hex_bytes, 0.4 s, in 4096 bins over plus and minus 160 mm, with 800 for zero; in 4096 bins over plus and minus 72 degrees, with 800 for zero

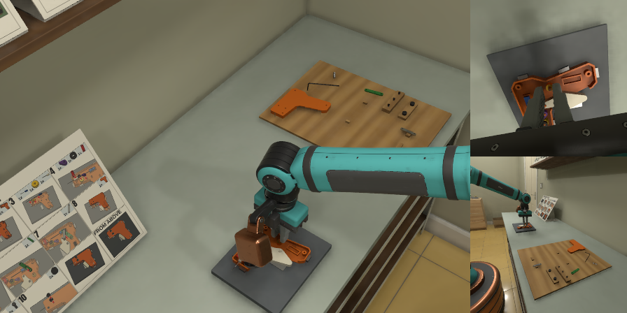R 65 1007 710, 0 100 1, 78 0 -63, 14. Camera 1060, -3 73 69, 100 4 0

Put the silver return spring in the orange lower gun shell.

C3B6536D97FF7FC8EBA75
